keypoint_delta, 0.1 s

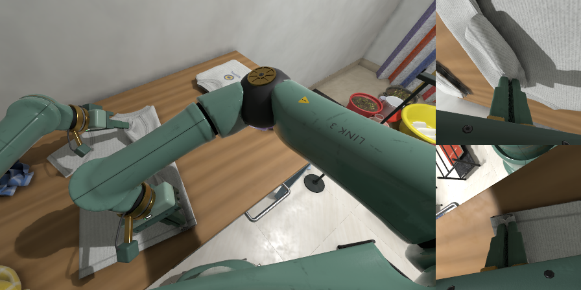R -95 454 96, 42 90 -7, -86 37 -36, 3. L -306 433 382, 40 76 51, -91 36 19, 3. Base. Head -10 55. Camera 1278, 0 82 57, 100 0 0

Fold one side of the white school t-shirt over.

R506495502496501499503497502 L514484507504498498495501500 B500500500
